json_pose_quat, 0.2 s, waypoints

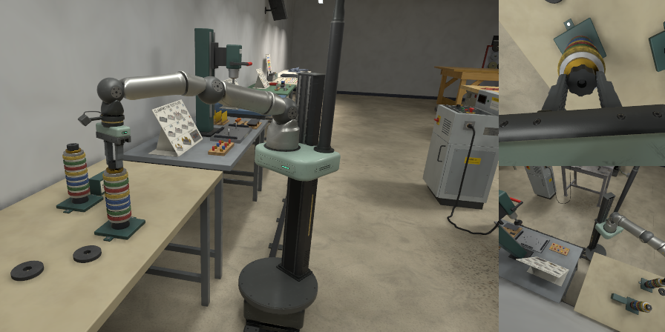R 777 -48 238, 4 -1 -100, 22 -97 2, 38. Base. Camera 1170 996 601, -65 -69 -33, -74 67 3
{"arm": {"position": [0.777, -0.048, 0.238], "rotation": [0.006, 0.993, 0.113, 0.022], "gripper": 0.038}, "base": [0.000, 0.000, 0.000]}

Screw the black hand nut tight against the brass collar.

{"arm": {"position": [0.777, -0.048, 0.240], "rotation": [0.005, 0.990, 0.139, 0.023], "gripper": 0.052}}
